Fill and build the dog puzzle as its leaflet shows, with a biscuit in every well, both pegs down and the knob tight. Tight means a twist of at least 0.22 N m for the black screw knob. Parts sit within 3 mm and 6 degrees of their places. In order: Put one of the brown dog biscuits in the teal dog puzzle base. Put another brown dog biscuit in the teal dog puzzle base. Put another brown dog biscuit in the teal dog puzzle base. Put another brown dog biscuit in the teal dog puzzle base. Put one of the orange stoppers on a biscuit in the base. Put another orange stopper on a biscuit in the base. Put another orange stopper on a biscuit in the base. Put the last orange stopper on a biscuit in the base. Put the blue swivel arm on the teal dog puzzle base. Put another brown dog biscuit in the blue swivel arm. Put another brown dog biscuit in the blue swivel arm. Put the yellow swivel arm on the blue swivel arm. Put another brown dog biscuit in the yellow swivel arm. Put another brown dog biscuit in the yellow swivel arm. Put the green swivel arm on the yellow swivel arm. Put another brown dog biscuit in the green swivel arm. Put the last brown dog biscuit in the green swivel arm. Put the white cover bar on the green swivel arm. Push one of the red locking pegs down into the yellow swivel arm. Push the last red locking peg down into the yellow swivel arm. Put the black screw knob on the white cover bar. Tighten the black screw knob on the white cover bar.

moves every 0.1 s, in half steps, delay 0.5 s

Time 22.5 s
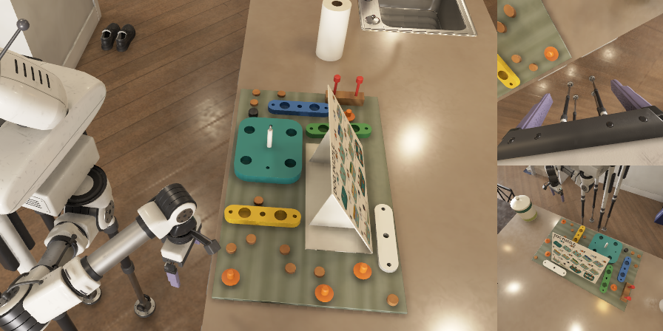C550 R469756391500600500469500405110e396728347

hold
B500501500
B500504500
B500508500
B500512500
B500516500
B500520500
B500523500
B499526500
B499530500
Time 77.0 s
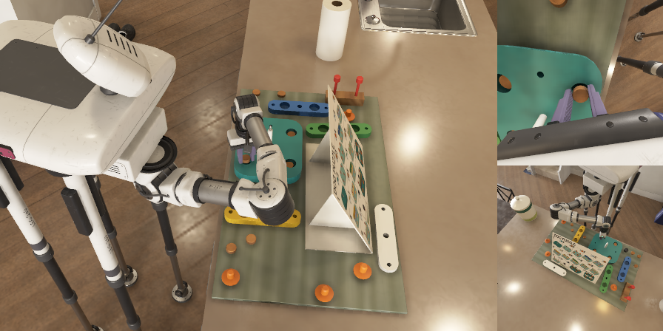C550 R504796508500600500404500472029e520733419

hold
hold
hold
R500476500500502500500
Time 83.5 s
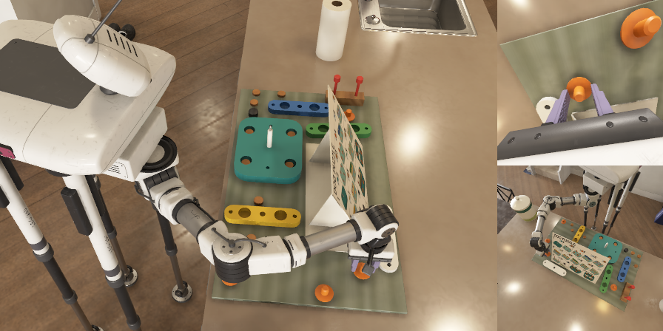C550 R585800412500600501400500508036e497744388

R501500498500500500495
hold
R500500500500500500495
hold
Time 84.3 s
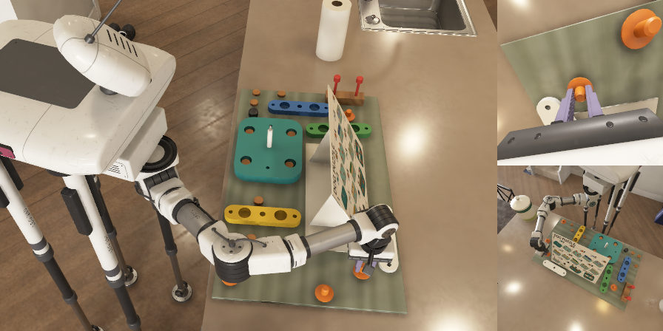C550 R585800411500600501400500508020e498744388

R500474500
R499448497
R496424486
R490418472
R477434445
R462460426
R440478430500500500500
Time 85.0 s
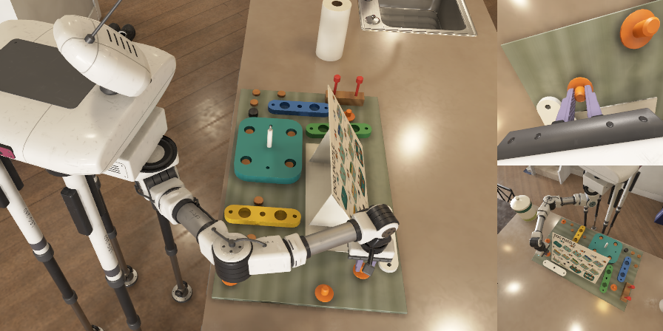C550 R585798412500600501400500508019e497743388

R422484450
R410486473
R403490491
R400494508
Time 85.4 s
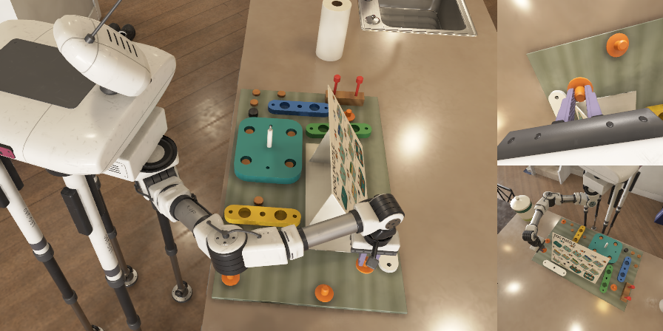C550 R582782405500600501400500507019e494736387

R403498521
R408500537
R410500550
R413498558
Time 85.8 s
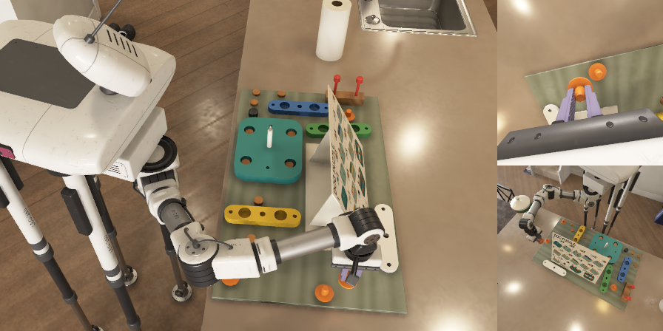C550 R567778393501600500400501507019e478734379

R416498564
R427498574
R437498584
R451500592
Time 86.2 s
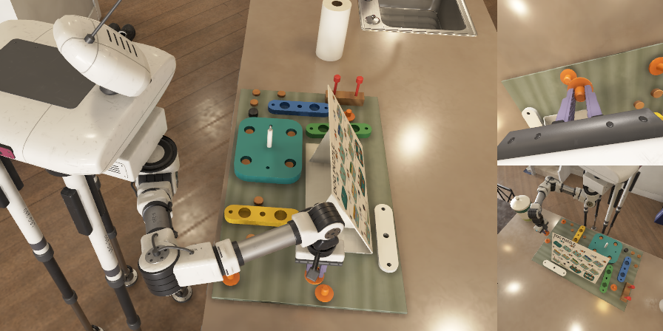C550 R546777397501600500400501507019e459732373

R464500598
R475502602
R477504603e553490508
R479504604e569502507
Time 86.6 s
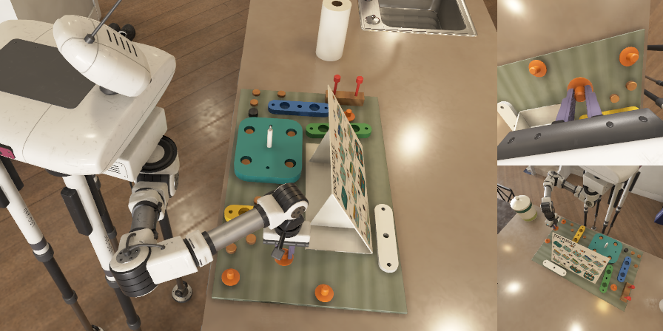C550 R527777411501600500400501507019e446730372

R481504603e576494515
R481502603e590500518
R480500605e599498527
R480498605e606502538
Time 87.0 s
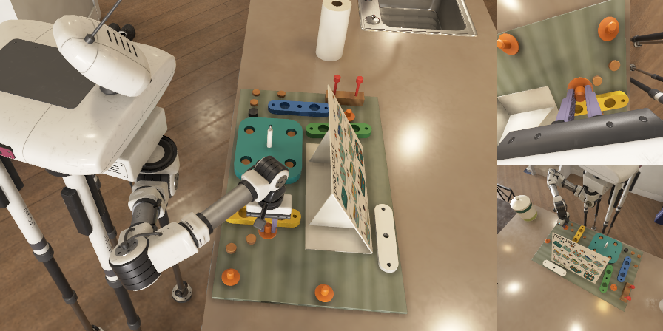C550 R518777431500600500400500507019e448726374

R479496604e612508548
R476496601e606502556
R478498597e601500565
R480500598e602504577
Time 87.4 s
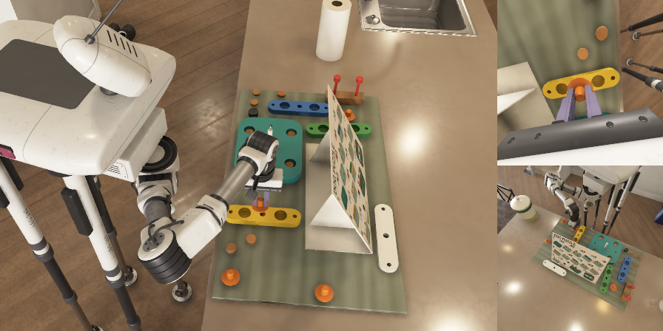C550 R514777453500600500400500507019e465725377

R481500601e603512591
R485502601e591504598
R491504602e584510606
R499504604e570506607
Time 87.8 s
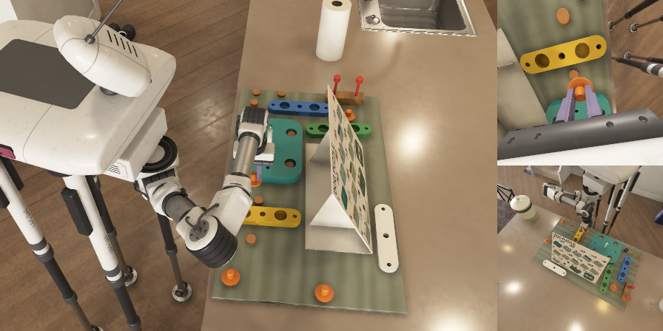C550 R509777476500600500400500507019e488725388

R505504605e551492609
R509504602e545504608
R509504602e543522607
R510508600e531516603
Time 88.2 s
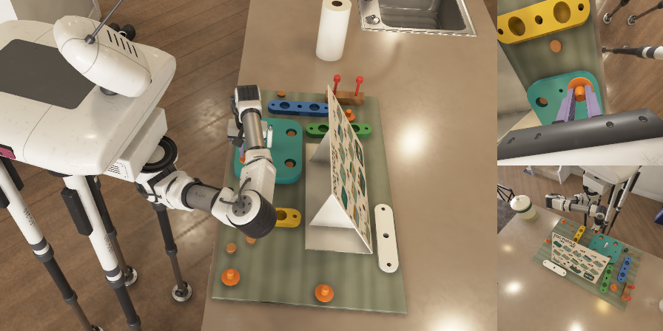C550 R504777498500600500400500507019e510725408

R509514593e518504593
R505532571
R503550545
R506552519
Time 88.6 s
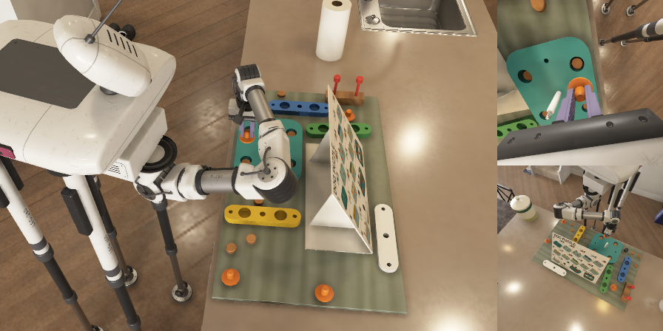C550 R505778520500600500400500507019e523726432

R504544505
R501524498
hold
hold
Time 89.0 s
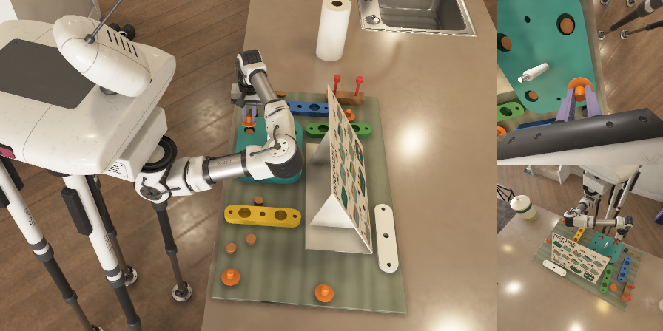C550 R506782540500600500400500508019e528729453

R500500500
hold
hold
R501504503
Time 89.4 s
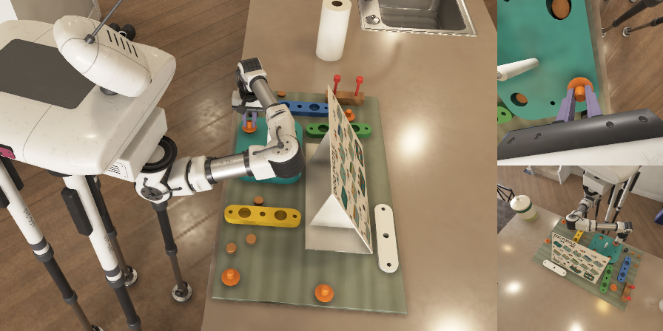C550 R506791543500600500400500507019e529733455

R502508505500498500500
R502506505
hold
hold
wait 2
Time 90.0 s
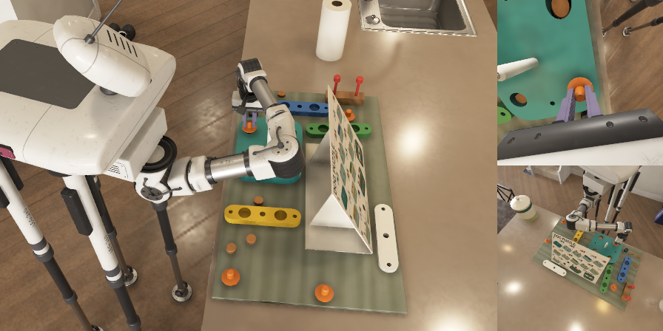C550 R506792543500600501400500507019e529733455

R500502500
R500504500
R500508500
R500510500
R500500500
R499494502
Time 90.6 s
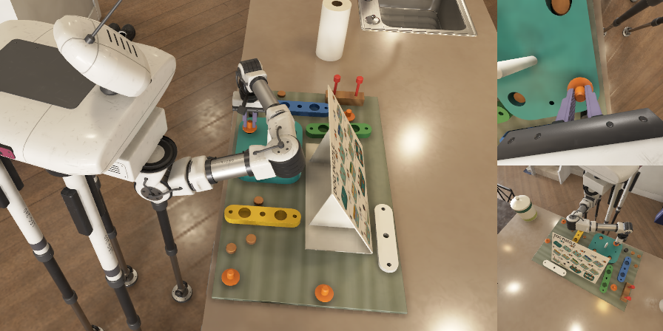C550 R507792544500600501400500507019e529733456

hold
hold
hold
hold
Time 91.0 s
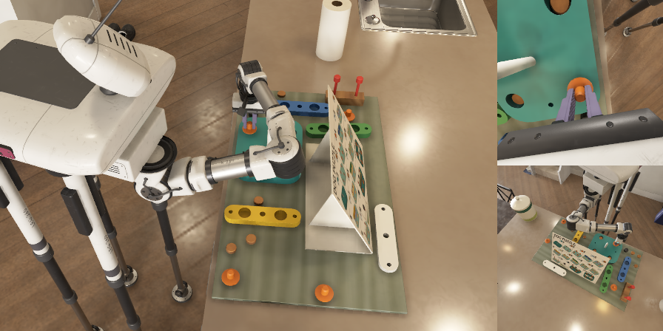C550 R507794543500600500400500507019e529734456

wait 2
R501502498
R501504498
R500506500
R500506500
R500506500
R500508500
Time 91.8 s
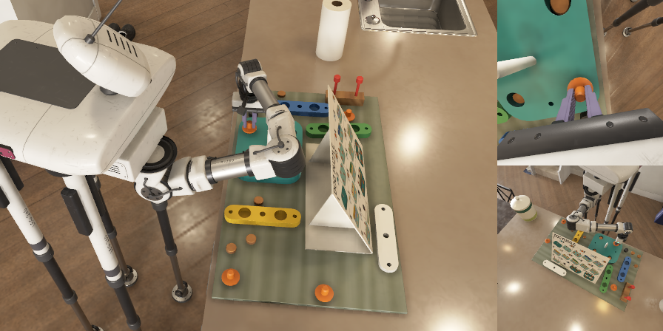C550 R506793544500600500400500507019e529733456

R500508500
R500500500
hold
hold
